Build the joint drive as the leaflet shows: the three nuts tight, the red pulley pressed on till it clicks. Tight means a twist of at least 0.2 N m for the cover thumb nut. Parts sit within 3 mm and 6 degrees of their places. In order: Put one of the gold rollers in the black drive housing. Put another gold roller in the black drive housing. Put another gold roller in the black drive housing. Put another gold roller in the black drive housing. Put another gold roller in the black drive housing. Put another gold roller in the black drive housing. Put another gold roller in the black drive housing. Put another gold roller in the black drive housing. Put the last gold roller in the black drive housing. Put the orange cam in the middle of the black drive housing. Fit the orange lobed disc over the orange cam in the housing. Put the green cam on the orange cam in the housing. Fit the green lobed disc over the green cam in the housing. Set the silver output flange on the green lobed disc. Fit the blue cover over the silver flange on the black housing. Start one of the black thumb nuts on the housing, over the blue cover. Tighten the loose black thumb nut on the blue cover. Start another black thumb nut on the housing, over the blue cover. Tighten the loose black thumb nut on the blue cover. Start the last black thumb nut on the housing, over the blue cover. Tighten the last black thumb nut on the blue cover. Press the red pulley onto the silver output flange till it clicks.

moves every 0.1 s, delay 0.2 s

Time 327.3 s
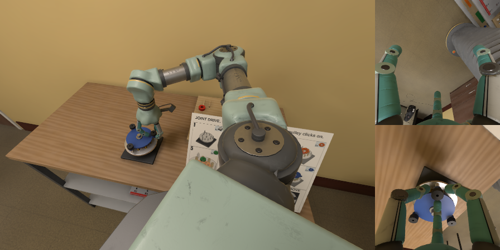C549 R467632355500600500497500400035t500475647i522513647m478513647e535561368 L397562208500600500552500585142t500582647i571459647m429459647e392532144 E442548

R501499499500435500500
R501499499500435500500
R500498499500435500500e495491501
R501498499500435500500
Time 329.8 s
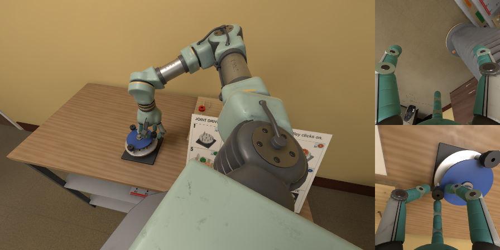C549 R467634355500600500413500549034t500475647i522513647m478513647e531549368 L397563208500600500552500586142t500582647i571459647m429459647e392533144 E442548

R501498499500503500500t500505500i495497500m504497500
R501499499500503500500t500505500i495497500m504497500
R501499499500504500500t500505500i500500499m505498500
R501499499500508500500t500502498i495497497m504498498
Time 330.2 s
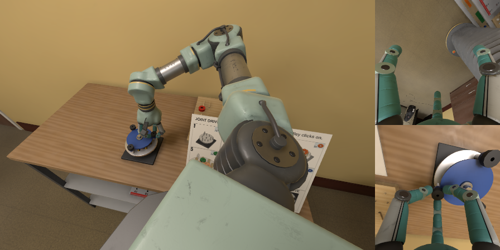C549 R467634355500600500414500551023t500481647i517510647m482510647e531549368 L397563208500600500552500585142t500582647i571459647m429459647e392533144 E442548

R501499500500525500500t500506497i490494495m508495495
R501499500500544500500t500506497i489494495m509494495
R501499499500557500500
R501498499500561500500t500507497m507494496
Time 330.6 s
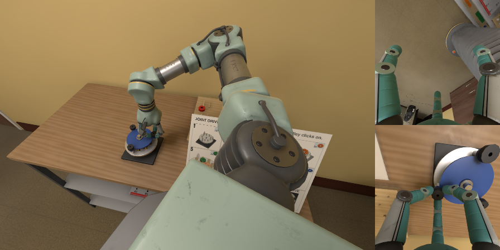C549 R467634355500600500426500568021t500482646i517509647m484510646e532550368 L397563208500600500552500585142t500582647i571459647m429459647e392533144 E442548

R501498499500562500500i488495495m508493496
R501498499500562500500t500509496i487494494m510492495
R501498499501562500500i486493494m511492494
R502499499501562500500
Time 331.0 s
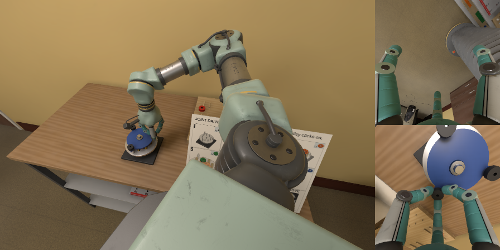C549 R467634355500600500495500600020t500483646i516509647m484510646e533553368 L397563208500600500552500585142t500582647i571459647m429459647e392533144 E442548

R502498499500562500500e499504500
R501498499500562501500t500510495
R501499499500562500500
R501499499500562500500
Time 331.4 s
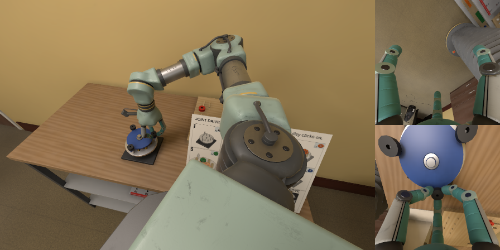C549 R467634355500600500567500574020t500482647i516509647m485509646e533555368 L397563208500600500552500585142t500582647i571459647m429459647e392533144 E442548

R501498499500562500500
R501498499500562500500
R501498499500562500500
R501498499500562500500
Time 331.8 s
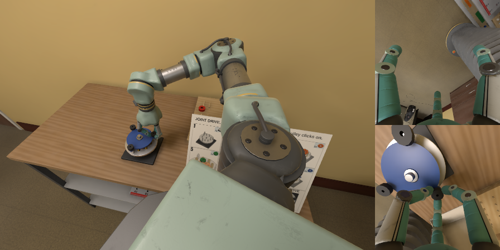C549 R467634355500600500600500504020t500482646i516509647m485509646e534558368 L397563208500600500552500585142t500582647i571459647m429459647e392533144 E442548

R501498499501562500500t500510496i487494493m510491494
R501498499501562500500e499504500
R501498499500562500500
R501498499500561500500
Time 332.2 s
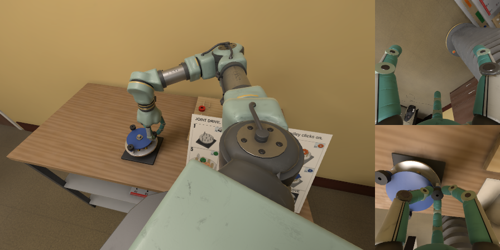C549 R467634355500600500573500431020t500482646i515509647m484508646e535561368 L397563208500600500552500585142t500582647i571459647m429459647e392533144 E442548

R501498499500562500500
R501498499500562500500
R501498499500562500500
R501498499501562500500
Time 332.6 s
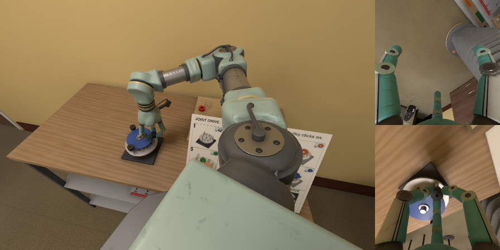C549 R467634355500600500502500400020t500482647i515509647m483508646e535564367 L397563208500600500552500585142t500582647i571459647m429459647e392533144 E442548

R501498499501562500500
R501498499500562500500
R501498499500562501500t500510495i489492494m512493494e499506499
R501498500500558501500
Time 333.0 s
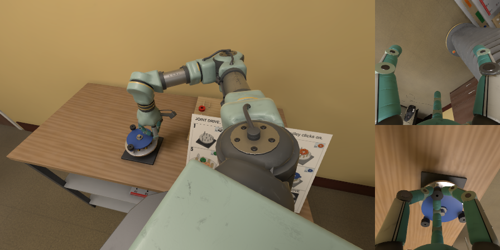C549 R467634355500600500430501428020t500483646i515509647m483508646e536567367 L397563208500600500552500585142t500582647i571459647m429459647e392533144 E442548

R501498500500540500500
R501498499500519500500t500508496i490494495m510493495
R501498499t500507497i491494495m508493495
Rt500506497i492495496m508493496
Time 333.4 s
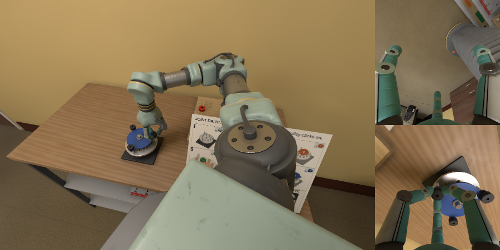C549 R467634355500600500401500484020t500483646i516509647m484509646e536569367 L397563208500600500552500585142t500582647i571459647m429459647e392533144 E442548

hold
Rt500505498i493496497m506495497
R501498499500497500500t500502499i498499499m502498499
R501498499500492500500t500499500i501500500m499500500
R501498499500482500500t500498500i502501500m498501500
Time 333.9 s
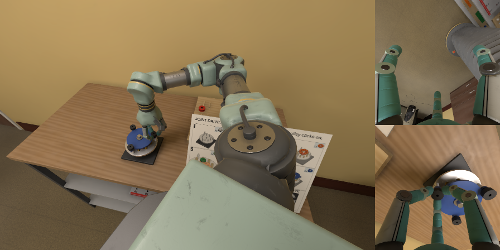C549 R467634355500600500401500484021t500482646i516509647m483509647e536568367 L397563208500600500552500585142t500582647i571459647m429459647e392533144 E442548

R501499499500470500500t500497500i503501500m498502500
R501499500500455500500t500496500i504502500m497502500
R501499500500444500500t500496500i504502500m497502500
R501499499500438500500t500497500
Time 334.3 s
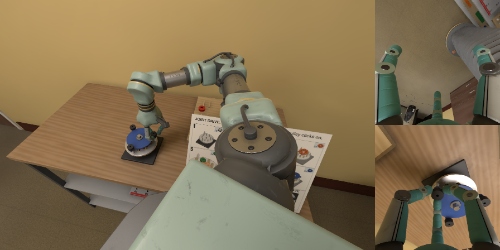C549 R467634355500600500413500451028t500479646i519511647m481511647e536567367 L397563208500600500552500585142t500582647i571459647m429459647e392533144 E442548

R500499499500437500500t500498500
R500499499500436500500e496489502
R501498499500436500500
R501498499500436500500
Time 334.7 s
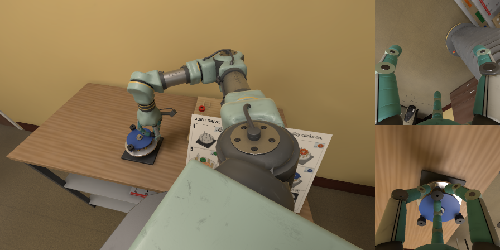C549 R467634355500600500474500403033t500475647i522512647m479512647e535564367 L397563208500600500552500585142t500582647i571459647m429459647e392533144 E442548

R501499499500436500500
R501499500500436500500
R500499500500436500500
R500499499500436500500
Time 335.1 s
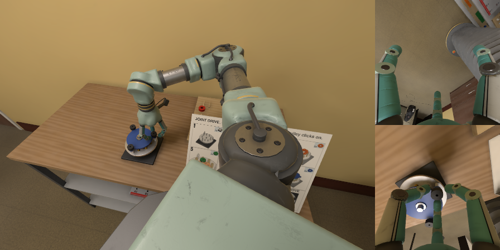C549 R467634355500600500553500415034t500475647i522512647m478512647e535561368 L397563208500600500552500585142t500582647i571459647m429459647e392533144 E442548

R500499499500436500500
R501498499500436500500
R501498499500436500500
R501498499500436500500e496490501
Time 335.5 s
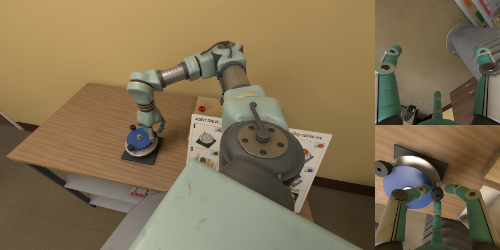C549 R467634355501600500598499481034t500475647i522512647m478512647e534559368 L397563208500600500552500585142t500582647i571459647m429459647e392533144 E442548

R501499499500437500500
R500499500500437500500
R501499499500436500500
R501499499499436500500
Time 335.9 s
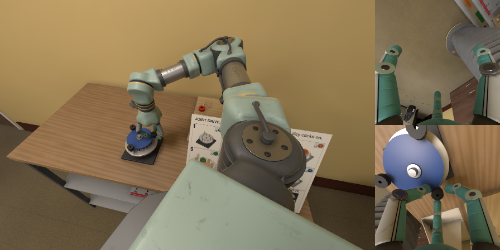C549 R467634355500600500581499558034t500475647i522512647m478512647e533556368 L397563208500600500552500585142t500582647i571459647m429459647e392533144 E442548

R501499499499436500500
R500499500500436500500
R501499500500436500500
R501498499500436500500e494490500 Le499501501
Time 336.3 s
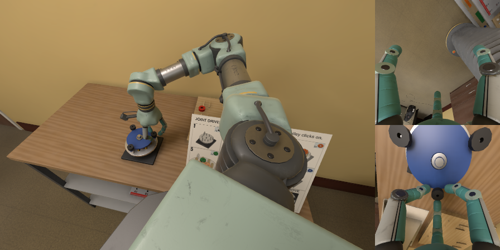C549 R466634355500600500512500599034t500475647i522512647m478512647e532554368 L397563208500600500552500585142t500582647i571459647m429459647e392533144 E442548

R501498499500436500500
R500498499500436500500
R501499499500440500500
R500499500500459500500
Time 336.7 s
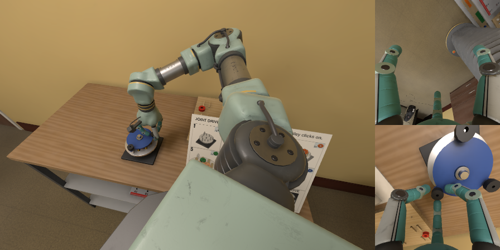C549 R467634355500600500436500577034t500475647i522512647m478512647e531550368 L397563208500600500552500586142t500582647i571459647m429459647e392534144 E442548

hold
R501499499500495500500
hold
hold
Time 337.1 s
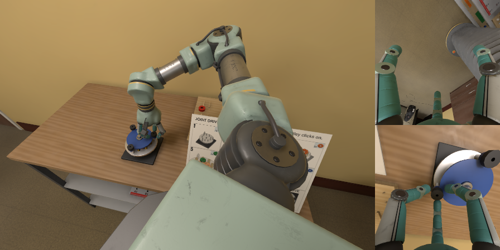C549 R466634355500600500413500549034t500475647i522512647m478512647e531549368 L397563208500600500552500585142t500582647i571459647m429459647e392533144 E442548

R501499499500501500500t500504500i495497500m504498500
R501499499500502500500t500505500m505497500
R501499500500503500500t500505500i495497500m505497500
R501498500500503500500t500505500i494497499m505497499
R501498500500504500500t500505500i497498499m505497500
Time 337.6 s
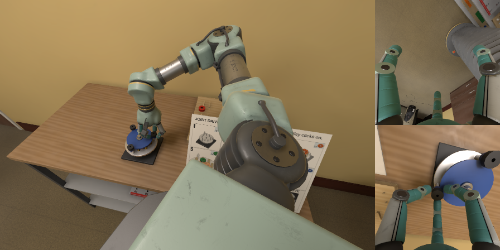C549 R466634355500600500413500550025t500479647i518510647m482510647e531550368 L397563208500600500552500585142t500582647i571459647m429459647e392533144 E442548

R501499499500508500500t500501500m501499500
R501499499500526500500t500504498i492496497m506497497
R501499499500545500500t500508496i488494494m510494494
R501499499500557500500t500507497m509494495
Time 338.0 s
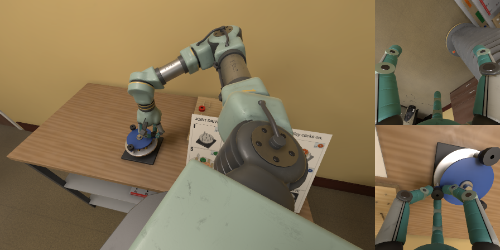C549 R466634355500600500418500557022t500481647i517509647m484509647e531550368 L397563208500600500552500585142t500582647i571459647m429459647e392534144 E442548

R501498499500561500500i489495495
R501498499500562500500t500507497i488495495m509493495e499505500
R501498499501562500500t500508496i487494494m510492494
R500498499501562500500t500509496i486493493m511492494
